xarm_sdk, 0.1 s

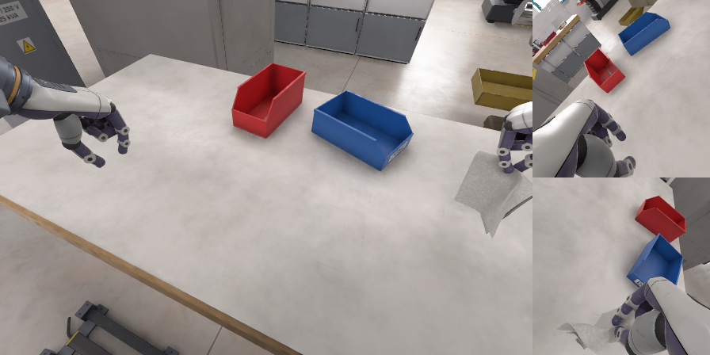R 475 -386 171, -12 -16 -98, 59 78 -20, 0, tips 9 41 122, 19 52 124, 7 45 62, -10 43 56, -22 42 51. L 431 290 192, 0 0 -100, -83 56 0, 13, tips 15 -27 124, 15 -67 126, 6 -44 74, -10 -41 66, -22 -39 59. Base. Camera 130 6 483, 68 5 -73, 8 -100 0
right.set_servo_cartesian([474.5, -386.3, 171.3, -168.5, -0.1, 143.2])
right.set_gripper_position(0)
right.move_thumb(9.2, 41.0, 122.3)
right.move_index(19.4, 51.9, 124.2)
right.move_middle(6.6, 45.0, 62.4)
right.move_ring(-10.5, 42.8, 55.9)
right.move_little(-22.0, 41.9, 51.2)
left.set_servo_cartesian([430.8, 289.9, 192.5, -179.9, 0.1, -124.2])
left.set_gripper_position(114)
left.move_thumb(15.0, -27.2, 124.0)
left.move_index(15.3, -66.6, 125.7)
left.move_middle(6.2, -43.6, 74.1)
left.move_ring(-9.9, -40.7, 65.6)
left.move_little(-21.6, -39.4, 59.5)
base.move(0.0, 0.0, 0.0)

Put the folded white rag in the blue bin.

right.set_servo_cartesian([464.9, -404.1, 171.3, -168.5, -0.1, 142.7])
right.move_thumb(16.3, 56.4, 116.7)
right.move_index(19.7, 35.1, 116.0)
right.move_middle(6.6, 45.1, 62.4)
right.move_ring(-10.7, 43.1, 55.6)
right.move_little(-21.3, 41.1, 51.5)
left.set_servo_cartesian([430.6, 289.8, 192.7, -179.9, 0.2, -124.2])
left.set_gripper_position(113)
left.move_thumb(14.9, -26.5, 124.1)
left.move_index(15.2, -66.3, 125.7)
left.move_middle(6.5, -43.3, 74.0)
left.move_little(-21.4, -39.4, 59.6)
base.move(3.2, 10.6, 0.6)
